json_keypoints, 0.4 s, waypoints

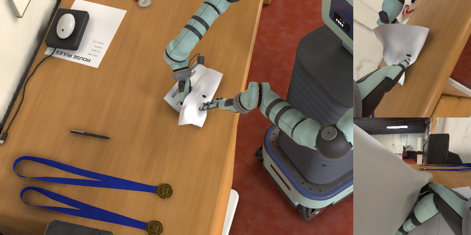R 508 -178 763, -35 61 -71, 86 51 1, 58, tips 13 -9 104, 12 87 104, 5 36 62. L 459 -94 773, 13 12 -98, -54 84 4, 25, tips 47 -87 63, 23 -122 80, 3 -128 87. Camera 953 576 2253, -21 -45 -87, -85 52 -6
{"right": {"points": [549.9, -252.0, 847.5, 473.8, -198.1, 762.4, 541.3, -158.3, 763.3], "thumb": [12.9, -9.2, 103.7], "index": [12.3, 87.3, 104.1], "middle": [5.3, 36.3, 61.9]}, "left": {"points": [443.7, -109.0, 890.7, 447.0, -75.0, 773.4, 471.3, -113.3, 771.8], "thumb": [47.0, -86.9, 62.8], "index": [22.7, -121.8, 80.1], "middle": [3.2, -127.9, 87.3]}}

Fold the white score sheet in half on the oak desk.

{"right": {"points": [549.4, -250.9, 846.8, 473.9, -196.7, 761.7, 540.3, -157.4, 762.7], "thumb": [11.1, -8.1, 103.7], "index": [12.6, 87.0, 104.2], "middle": [5.2, 36.3, 62.0]}, "left": {"points": [447.4, -116.6, 887.3, 451.3, -83.3, 770.0, 475.0, -120.6, 768.5], "thumb": [46.9, -87.1, 62.2], "index": [22.6, -121.2, 80.3], "middle": [3.8, -127.1, 86.1]}}
